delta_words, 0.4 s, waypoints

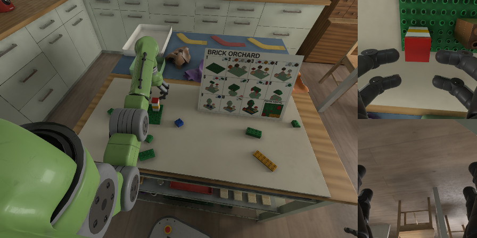R 593 691 -36, 20 98 -6, 28 0 96, 126, tips 18 -74 147, 18 74 147, -18 74 147, -18 -74 147. L -117 569 583, 2 100 1, -100 2 8, 40, tips 19 28 131, 18 -29 131, -18 -28 131, -18 28 130. Base. Head 24 52. Camera 1515, 0 79 61, 100 0 0

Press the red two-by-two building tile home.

R right 0i500500500m500500500r500500500 L left 1 up 1 near 1 tipnear 1 tipleft 1 close 11t500495500i500506500m500507500r500495500 B500500500 E501500
